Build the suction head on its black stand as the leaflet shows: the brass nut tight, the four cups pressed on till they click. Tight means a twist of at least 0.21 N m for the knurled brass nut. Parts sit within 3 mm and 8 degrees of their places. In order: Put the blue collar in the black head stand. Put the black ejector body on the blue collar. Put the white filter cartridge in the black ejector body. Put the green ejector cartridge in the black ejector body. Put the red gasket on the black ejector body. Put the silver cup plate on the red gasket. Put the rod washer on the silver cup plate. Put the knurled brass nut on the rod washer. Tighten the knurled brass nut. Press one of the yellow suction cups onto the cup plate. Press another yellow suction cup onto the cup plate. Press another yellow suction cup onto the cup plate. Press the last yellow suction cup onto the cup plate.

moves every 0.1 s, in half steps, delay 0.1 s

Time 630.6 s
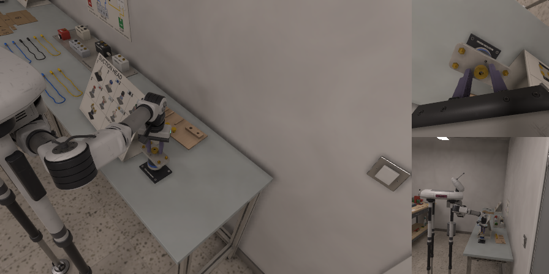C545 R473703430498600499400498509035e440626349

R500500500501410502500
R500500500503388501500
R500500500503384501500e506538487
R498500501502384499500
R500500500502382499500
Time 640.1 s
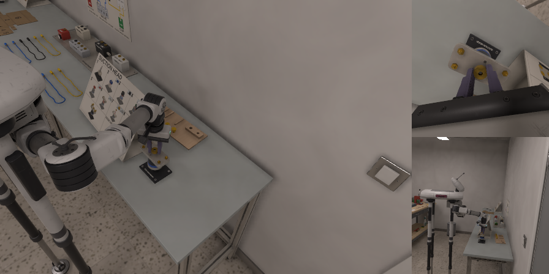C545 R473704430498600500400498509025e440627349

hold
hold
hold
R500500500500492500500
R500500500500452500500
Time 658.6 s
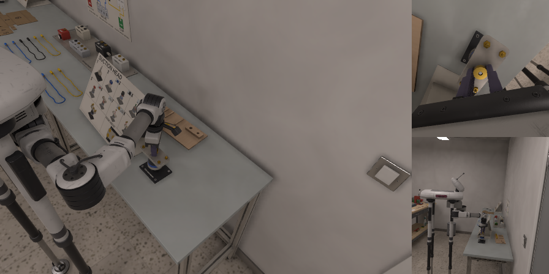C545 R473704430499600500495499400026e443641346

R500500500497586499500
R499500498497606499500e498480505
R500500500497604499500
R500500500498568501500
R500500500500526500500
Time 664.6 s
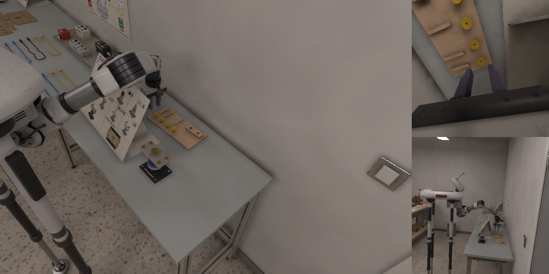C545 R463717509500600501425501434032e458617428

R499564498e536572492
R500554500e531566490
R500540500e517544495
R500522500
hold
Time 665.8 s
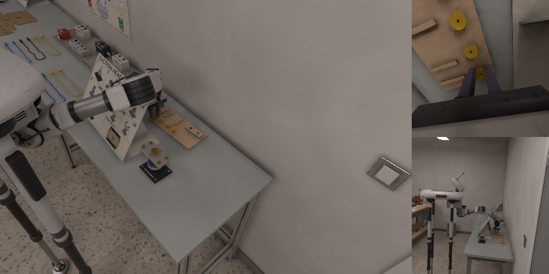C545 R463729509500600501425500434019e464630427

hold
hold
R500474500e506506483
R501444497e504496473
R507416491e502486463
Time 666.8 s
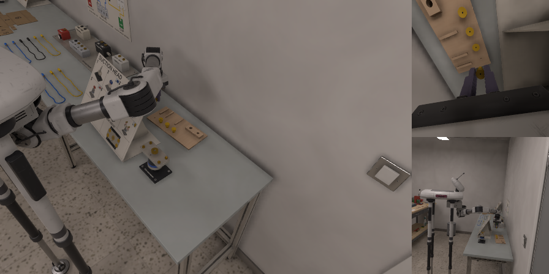C545 R466696504500600502424501434015e465628413

R514396464e499494464
R514398460
R516402453
R515406445
R513414435499502503500
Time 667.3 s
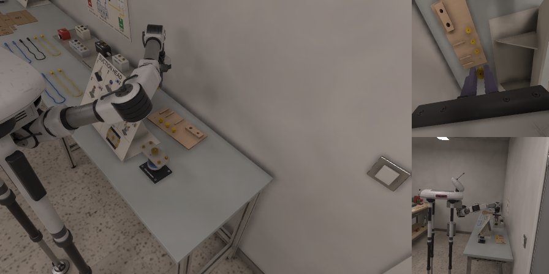C545 R469673494501600502424502435015e464623404

R514422426
R513438413e487500430
R511456401e494524420
R508484394e490530409
R505506393e477520404
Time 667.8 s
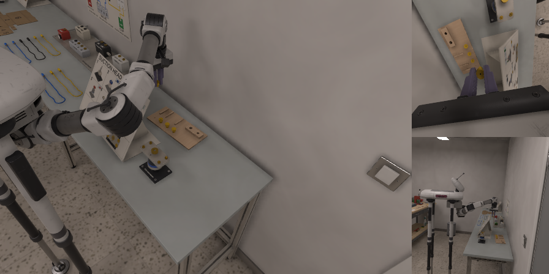C545 R472656469500600502424501435015e458622382

R500530397498502501500e465514400
R496548403
R493564410
R489574418
R484584431
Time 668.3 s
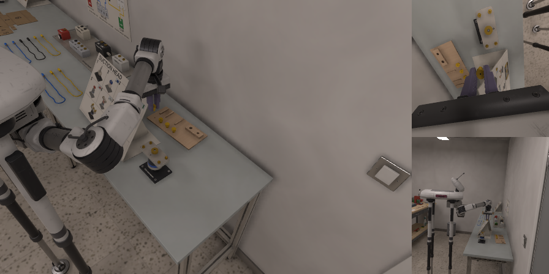C545 R471667446500600501423501436015e451627362

R480592443
R476598460
R471598475e486556465
R470588495e497546482
R471570509
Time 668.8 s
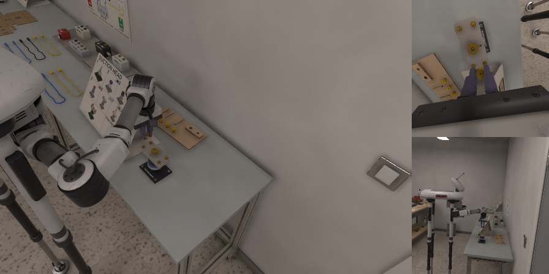C545 R464693435500600502423501436015e444643347

R482538509
R491512506
R500500500
R500500500
hold
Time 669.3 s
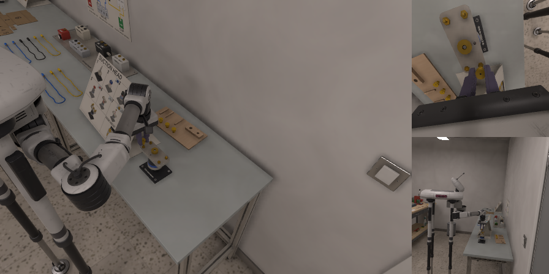C545 R462698437500600501423501436018e445644347

R500506500
R499514498
R499516498
R500516500
R500516500
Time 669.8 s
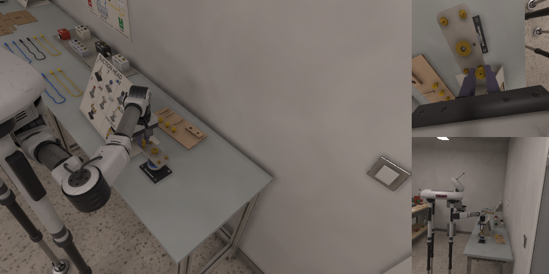C545 R461701437500600501423501436020e445645347

R500516500
R500512500
R500510500
R500502500
R500496500
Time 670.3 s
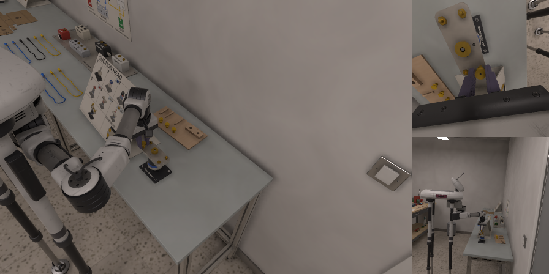C545 R461702437500600502423501436020e445646347

R500494500
hold
hold
R500494500500502500512
hold
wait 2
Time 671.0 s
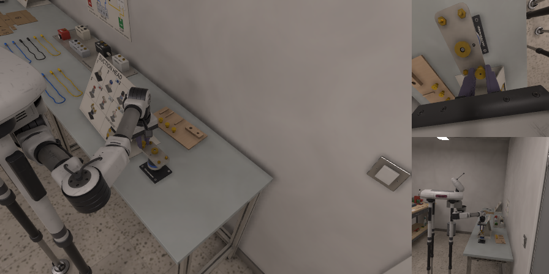C545 R461702437500600502423501436020e445646347

hold
hold
hold
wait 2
R503472497
R507442495
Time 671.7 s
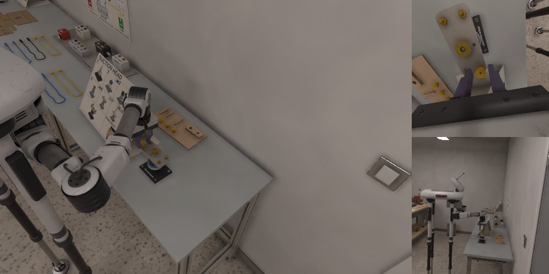C545 R461701437500600502423501437032e445645347

R518416491500498500500
R529404491e496466506
R535396501500496500500
R535396518498496501500
R535402540498496501500
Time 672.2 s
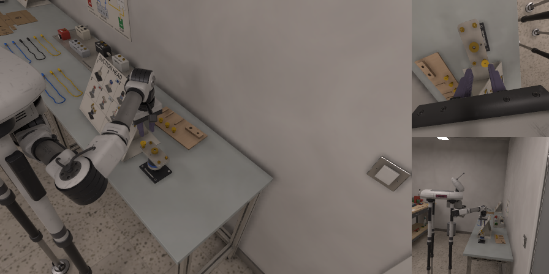C545 R468677436500600502424501435032e445634350

R534412560500496500500
R532430580500494500500
R527448595500494500500
R520474606500494500500
R515498610499494498500
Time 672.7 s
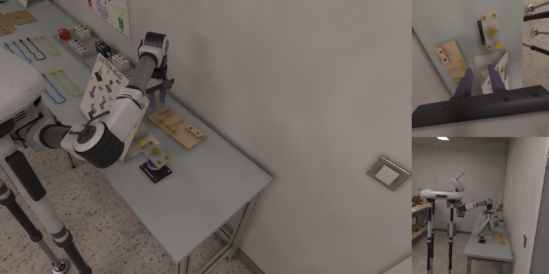C545 R476659454499600501427500431032e455622372

R508524608499492498500e538504597
R504544604499492498500e535516589
R499564595500494500500e531526578
R494576584502494499500e527530569
R491588575502494499500e523538560
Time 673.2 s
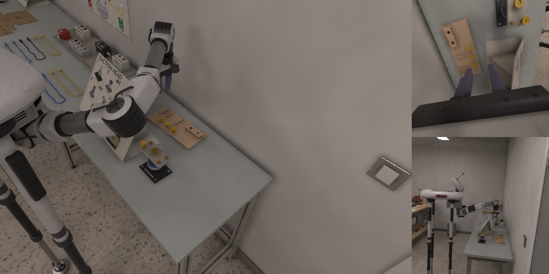C545 R477668481499600500432499427032e464626395

R489596565501494497500e521542552
R487602555
R484604547500496500500
R483606539500496500500
R483606533
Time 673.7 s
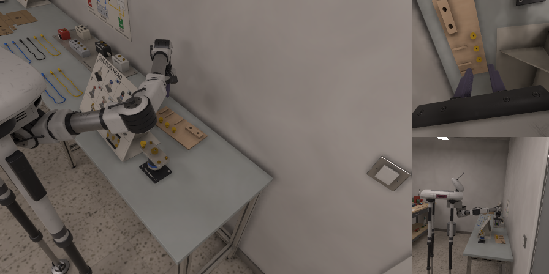C545 R474693496499600499435499424032e468637407

R484596526
R488578518
R492544507
R496514501
hold
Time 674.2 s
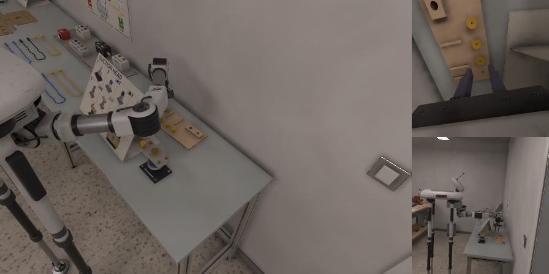C545 R471712501500600500435500424032e470645411

hold
hold
R501500502e495472504
Re487436510
Re480420514
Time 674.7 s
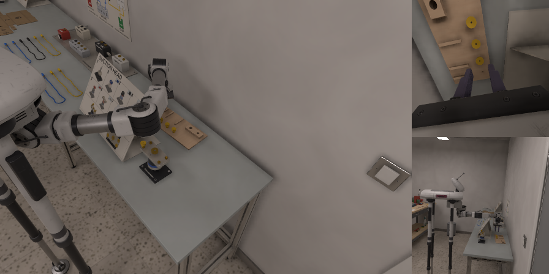C545 R471712501500600500435500424032e469643411

Re476422516
Re473424519
Re470428523
Re467432526
R500498500e464436529
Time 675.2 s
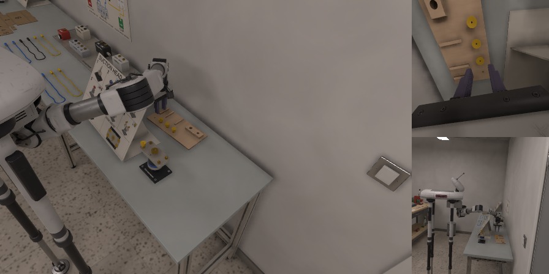C545 R471712501500600500435500424032e461620418

Re467446526
hold
hold
R502500499
hold
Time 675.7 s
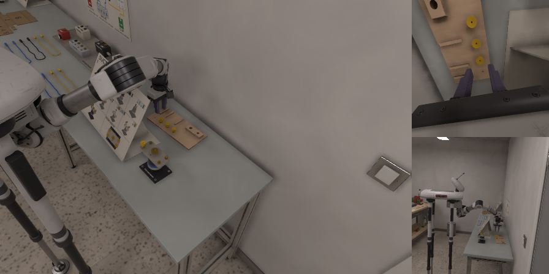C545 R471712501500600500435500424032e457613421

hold
R500524500e511518500
R500548500e523542498
R498564501e534564493
R501564502502500499500e535572491
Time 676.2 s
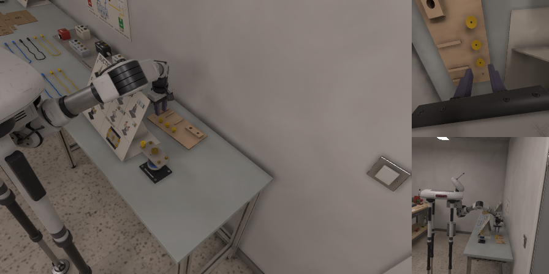C545 R471717501500600500435500424032e460617421

R501554502e530568488
R500542500e522556489
R500522500e512534493
Re504510499
hold
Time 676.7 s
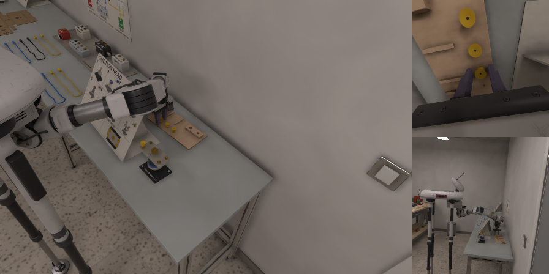C545 R471729501500600501435500424032e466632419

R498500501500500500484
hold
R500500500
hold
hold
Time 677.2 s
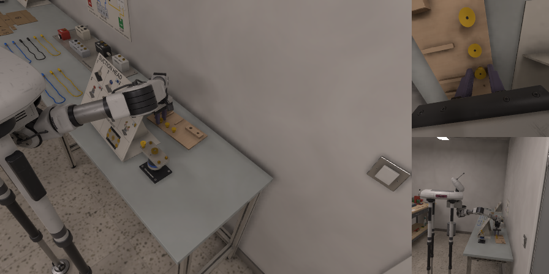C545 R471729501500600501435500424022e466632419

hold
hold
hold
R500474500e499494492
R503446501e502498482
R507418506e498488479
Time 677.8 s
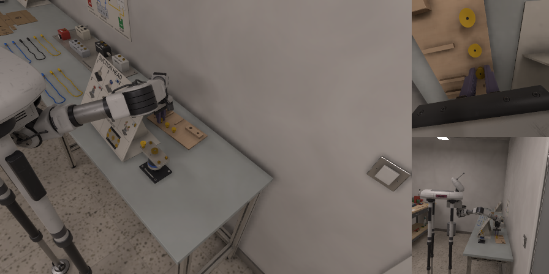C545 R471727501500600500435500424017e466632419

R514404507500498500493e500494478
R516396507e498490484
R517394500e501498480
R516394492498498501504e498492479
R518396480e499494475
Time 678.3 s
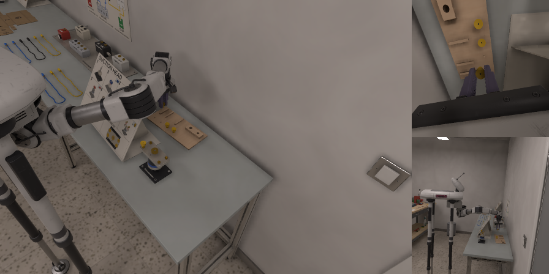C545 R475699502500600501436501423016e466629412

R517400466500498500500e495484465
R518408452500498500500e496488457
R515422434e497498443
R513438418498496501500e493496428
R511460403e487494413
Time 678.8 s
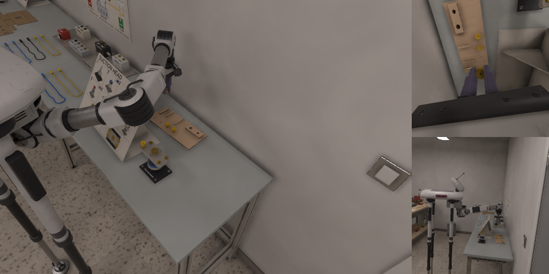C545 R479676490500600501438501422015e464627399

R508478396498496501500
R505498393
R503510393501498502500
R501522394501498502500
R499530395498496501500
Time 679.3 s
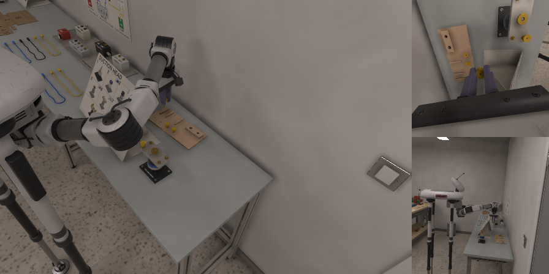C545 R480673466500600501440501420015e459627378

R498536397e458516409
R497542400498498501500e453516413
R498548402e450524417
R497552405501498502500
R496558407
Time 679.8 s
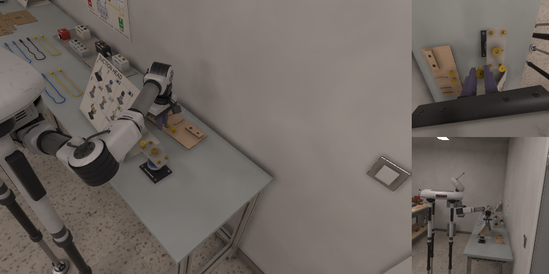C545 R479682439500600500442500419015e448633355

R496560413
R497558432
R497550454
R499530475
hold
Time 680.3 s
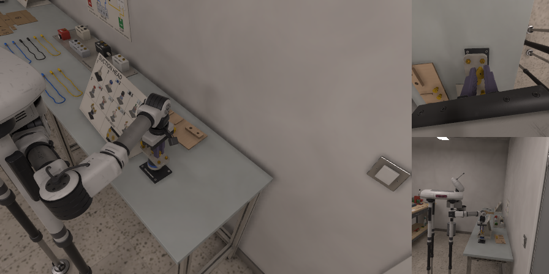C545 R478697420499600501442501418015e436642339

R500500500
hold
R501502502
R503506501
R503512501
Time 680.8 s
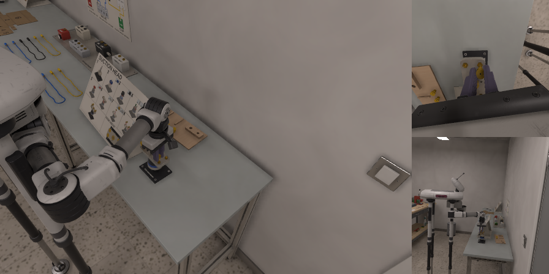C545 R478699418500600501442500418015e435643339

R502516499
R500518500
R500516500
R500520500
R500518500
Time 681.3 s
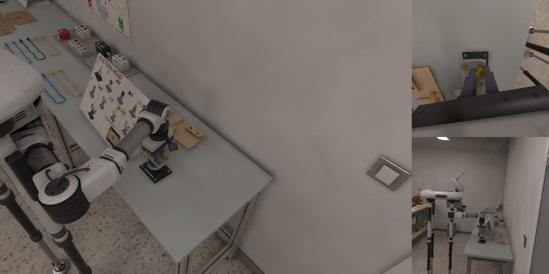C545 R479701418500600501442501418016e436644339

hold
R500502500
R501496502
R500494500500500500490
hold
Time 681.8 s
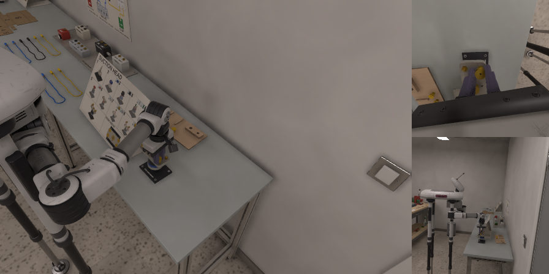C545 R479702418500600501442500418019e436644339

hold
hold
hold
hold
hold
R501494502500500500513
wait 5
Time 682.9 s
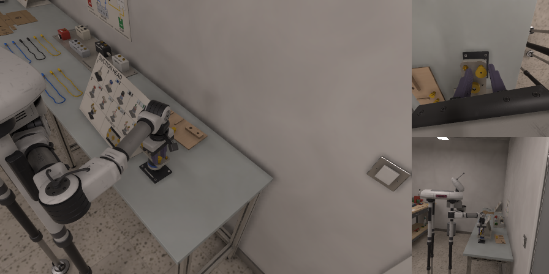C545 R479701419500600501442501418032e436644339

R499500498
hold
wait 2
R500474500
R499444503500498500500
R503416512499494498500
